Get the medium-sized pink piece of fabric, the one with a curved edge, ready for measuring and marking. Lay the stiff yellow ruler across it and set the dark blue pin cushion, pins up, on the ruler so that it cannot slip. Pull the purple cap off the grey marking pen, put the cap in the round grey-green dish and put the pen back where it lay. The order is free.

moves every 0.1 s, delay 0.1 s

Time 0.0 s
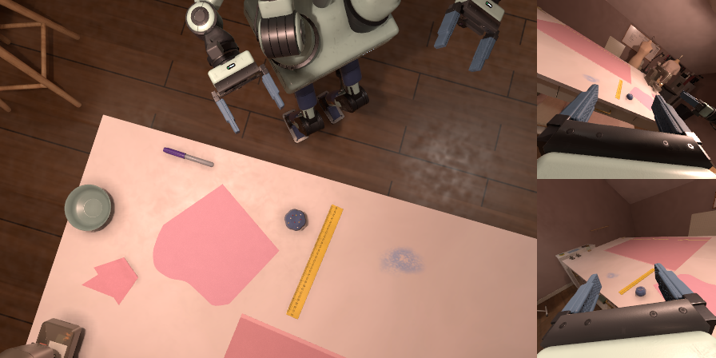C584 R496712300549507413413502451094e488702423 L601716335460507409414463535094e607698460

hold
R500497500 L500497500e496495498
R500489499e508488497 L501489499e490484495
R501479498e515477494 L501478498e482472492
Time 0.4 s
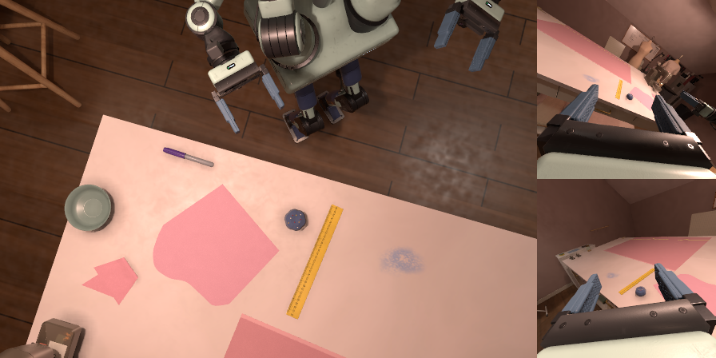C584 R496712300549507413413502451094e488702423 L601716335460507409414463535094e606697460

R501470497499500500500e521469491 L503467495499500499500e477462486
R502466497e525467489 L505458491497500498500e483461485
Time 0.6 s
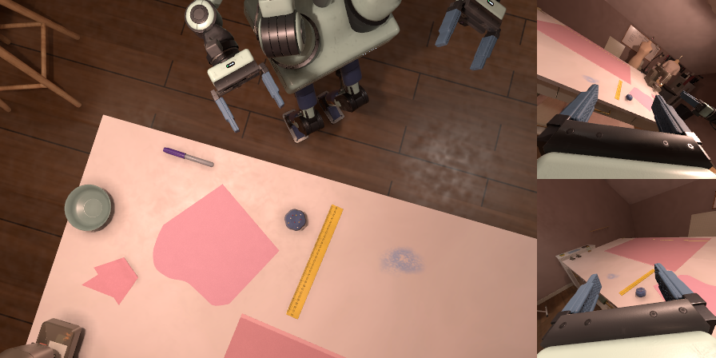C584 R496709301549507413413502451094e490699423 L601713335460507409414463535094e604694459

R501467498e528468488 L507455487496500498500e492465485
R500473500e529472487 L507459487495500498500e501473487
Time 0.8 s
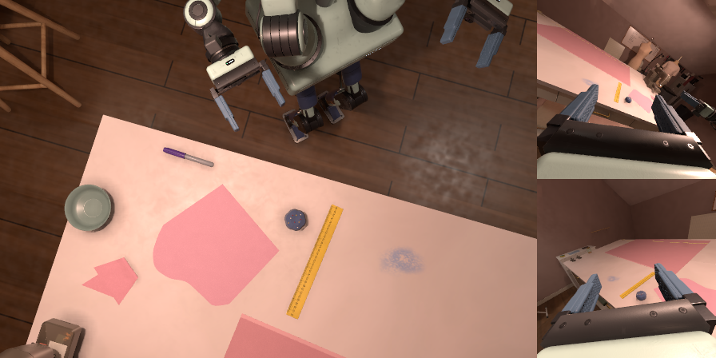C584 R497704300549506413413502451094e494694421 L601707334460507409414464535094e601688457

R499483502501500500500e528477487 L505472490e504481490
Re520486492
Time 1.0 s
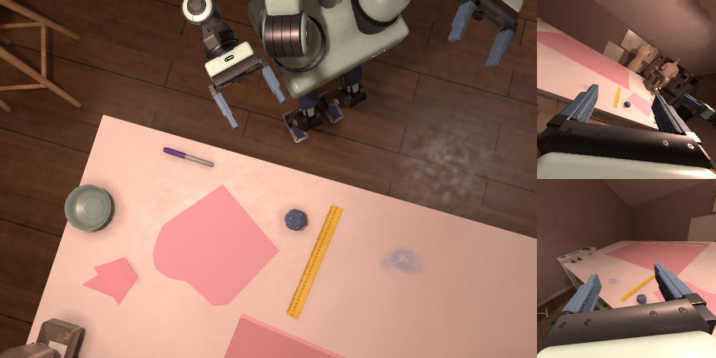C584 R497699300549506413413502451094e498689419 L602700332460505408413466536094e600683455

R499498502
hold
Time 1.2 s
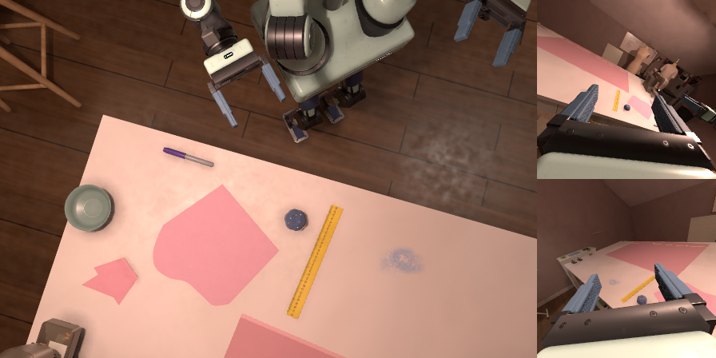C584 R497697300549506413413502451094e502686417 L603696330460503408413467537094e601681453

L499499503
hold
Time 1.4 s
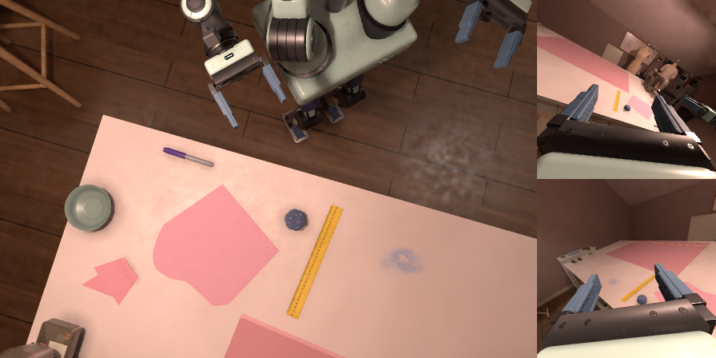C584 R497697300549507413413502451094e503686417 L604697330460504408413466536094e601680453

hold
R502500496500500500469
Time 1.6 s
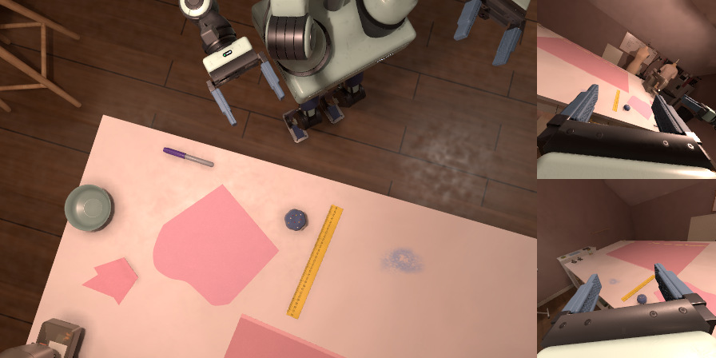C584 R496697301549507413413502451094e503686417 L603696331460503408413467537094e601681453

R500505489501501500500
R499511479502502500500
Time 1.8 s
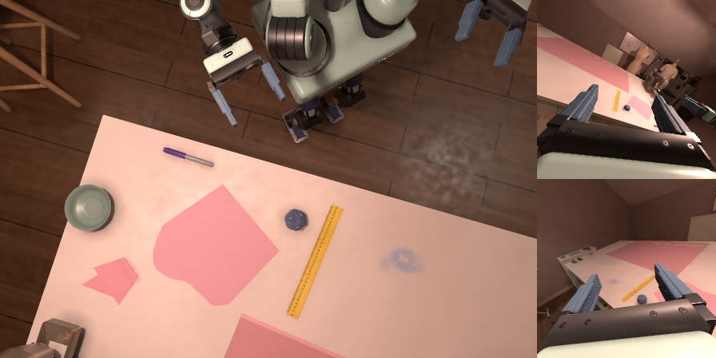C584 R496697300549507413413502451085e503686417 L603696330460503408413467536094e601681453

R498519463504504500500
R498526449505506501500
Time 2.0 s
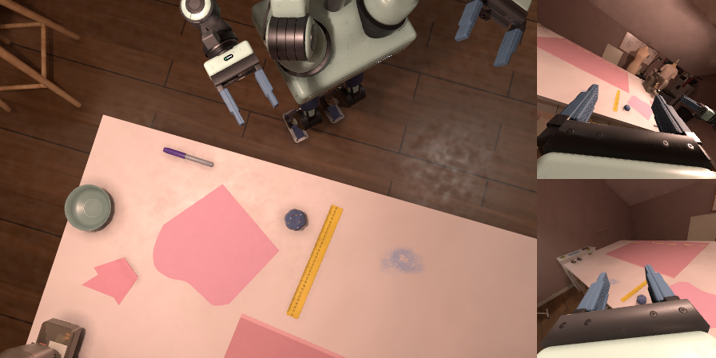C584 R496698298549507413413503451063e501685416 L603696331460503408413467537094e601681453

R499531440506507501500
R500535436506508501500
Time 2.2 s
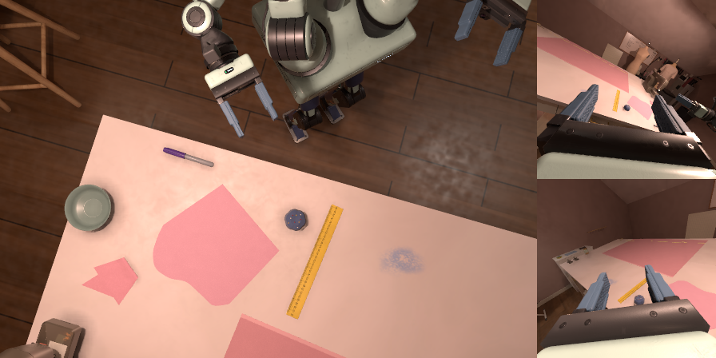C584 R496702291547509412411504454063e496682411 L603696331460503408413467537094e601681453

R502537436507510500500e450483444
R504540436509511500500e460480435
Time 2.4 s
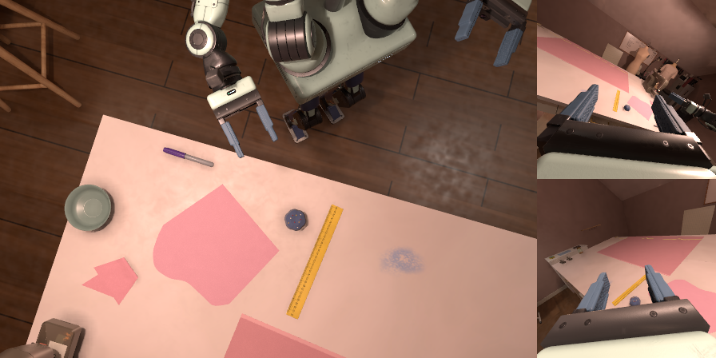C584 R496706282543512411410504457063e488679404 L603696330460503408413467537094e601681453

R508542438510512501500e483472425
R512544439512513502500
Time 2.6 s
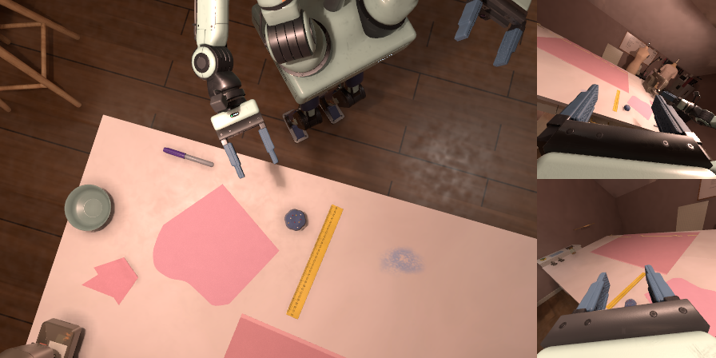C584 R496712272539515409408506462063e481676395 L603696331460503408413467537094e601681453

R516545441513515502500
R517545446513516502500
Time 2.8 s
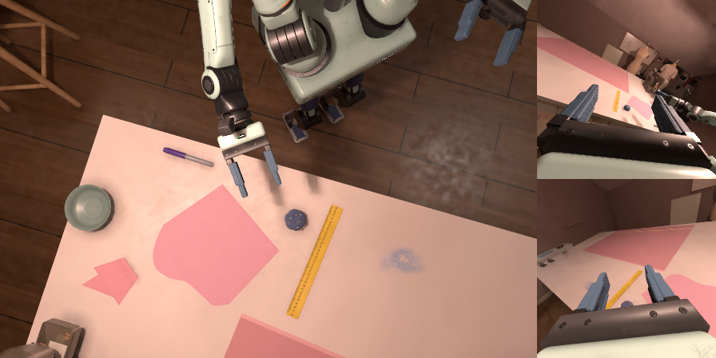C584 R498718262533521408406508468063e480671382 L603696330460503408413467536094e601681453

R515537459511514501500
R512528473508511501500
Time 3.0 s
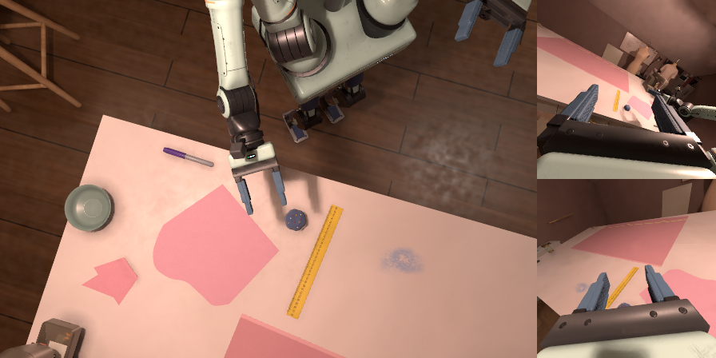C584 R501725253525528407403509476063e485665369 L603696330460503408413467536094e601681453

R508518484505508500500
R507513490504506500500
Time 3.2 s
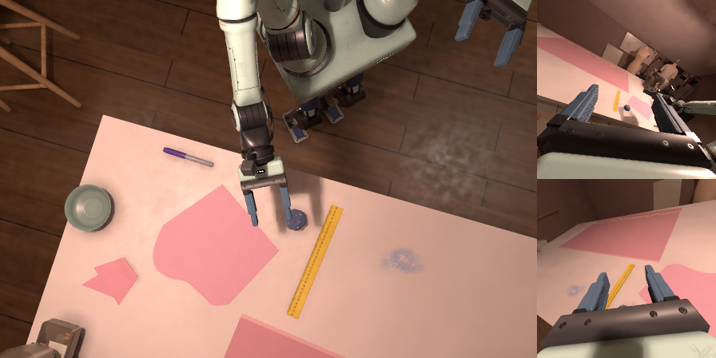C584 R503731248519533408402509483063e489663360 L603696330460503408413467536094e601681453

R507510492503505500500
R507510491503504500500
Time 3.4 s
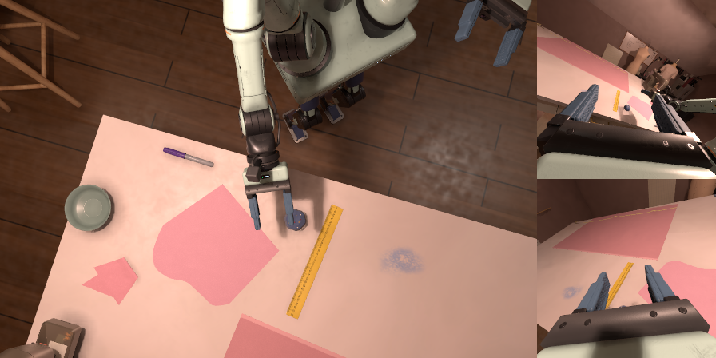C584 R504733246516535408401509487063e491663356 L603696330460503408413467536094e601681453

R507509491503504501500e514497485
R507509491503504501500e523496484
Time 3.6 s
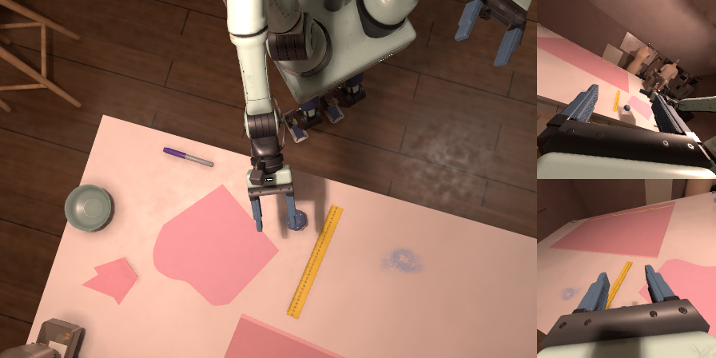C584 R506734245514537408401510489063e492663354 L603696330460503408413467536094e601681453

R507508492503504501500e532495484
R508507493503505500500e538495485
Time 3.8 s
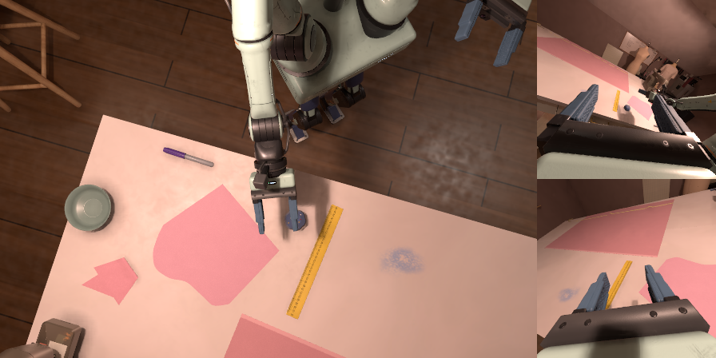C584 R507736243511538408401509491063e495662352 L603696330460503408413467536094e601681453

R509509494504505499500e543495485
R510511494504505500500e546497485
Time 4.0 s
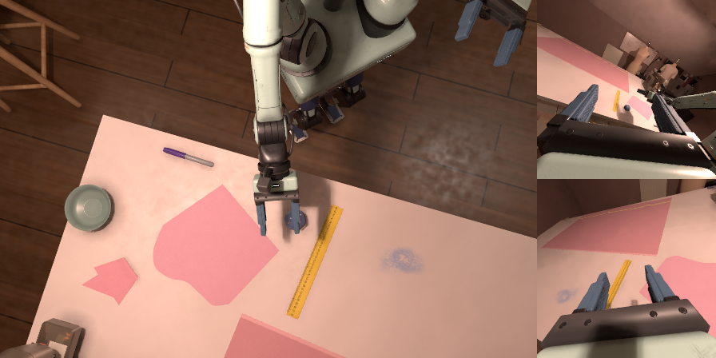C584 R508737242509540409401509494063e500661349 L603696330460503408413467536094e601681453

R510513494505505500500e545499485
R510514495505505501500e544502486
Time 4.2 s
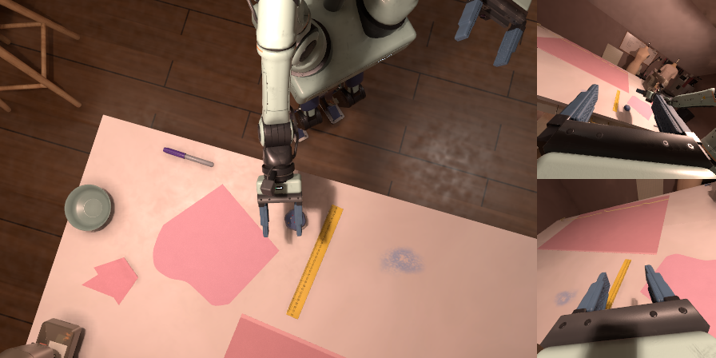C584 R509738241507541409401510497063e507660347 L603696330460503408413467536094e601681453

R510512495505505500500e541503488
R510512495505505500500e539505489
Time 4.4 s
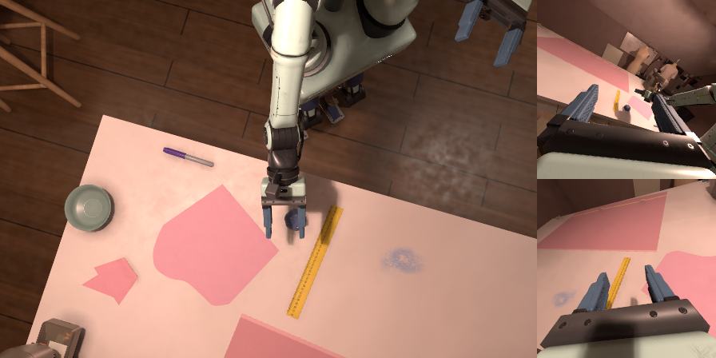C584 R511740240504544410400509500063e514661345 L603696330460503408413467536094e601681453

R514514494506506500500e548508489
R523521493509510501500e569516488
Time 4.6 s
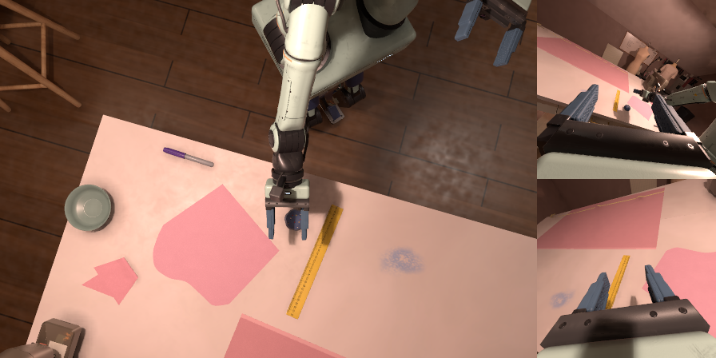C584 R512742240502546411400509503063e520661343 L603696331460503408413467536094e601681453

R532528494513514501500e585525489
R539533496515517501500e587531493
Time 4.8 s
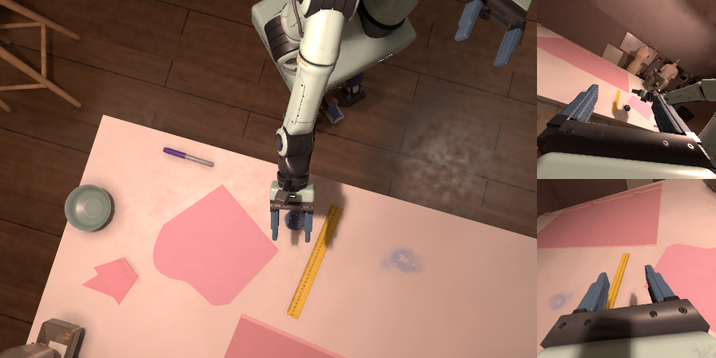C584 R514744239498549413401509507063e528663342 L603696330460503408413467536094e601681453

R542534500516519501500
R541532503515519502500
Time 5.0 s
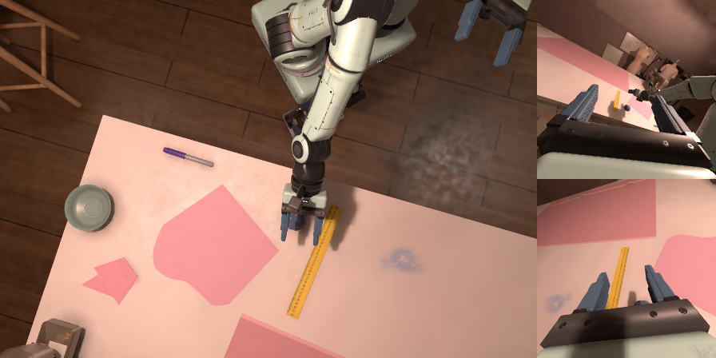C584 R520749238491556417402508516063e543667340 L603696330460503408413467536094e601681453

R537527506514517501500
R531521506511513501500
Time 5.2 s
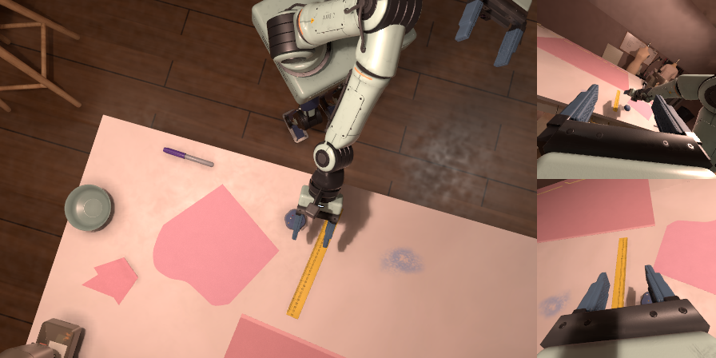C584 R527754238482562424404505527063e553672340 L603696330460503408413467536094e601681453

R523515505508509501500
Re504504497
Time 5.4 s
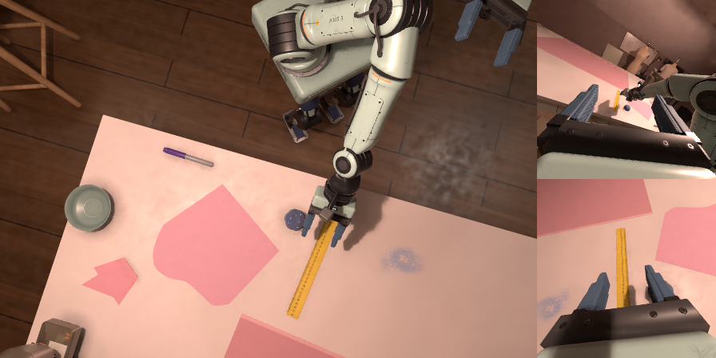C584 R532758239475567430406502535063e558675340 L603696330460503408413467536094e601681453

R506504501502503500500
hold
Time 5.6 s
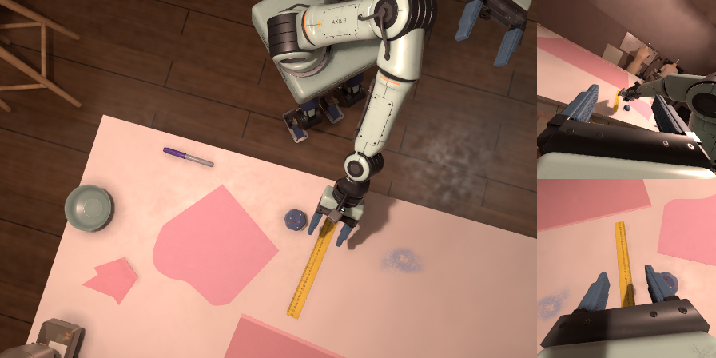C584 R535760239472569433408500538063e560676340 L603696330460503408413467536094e601681453

R501500500
hold
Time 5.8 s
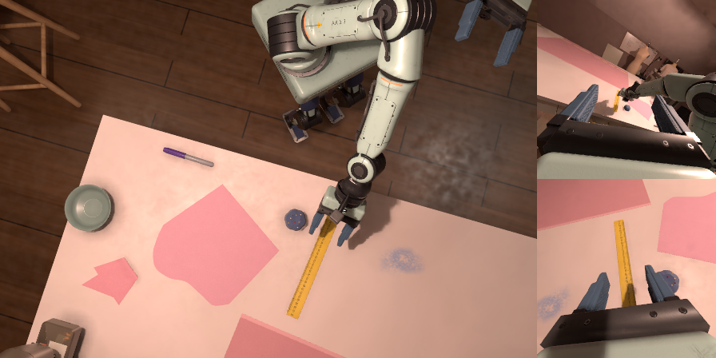C584 R536760240472570434408500539063e559676339 L603696330460503408413467536094e601681453

hold
R503512499501500500500
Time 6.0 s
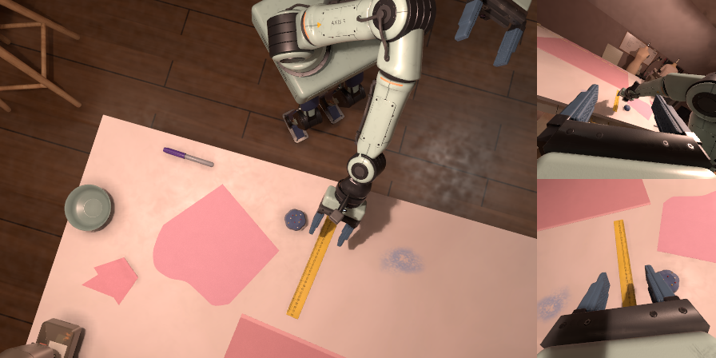C584 R536760240472570434408500540063e559676339 L603696330460503408413467537094e601681453

R505525498502501499500
R506537496503501499500e512517478
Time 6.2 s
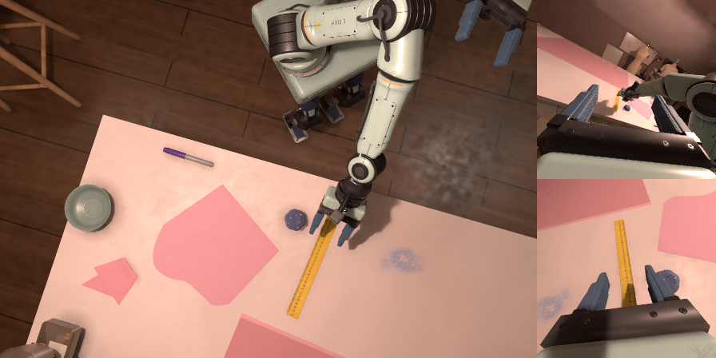C584 R536760239472570434408500540063e559676339 L603696330460503408413467537094e601681453

R506542495503501499500e513520475
R504539495e513520477
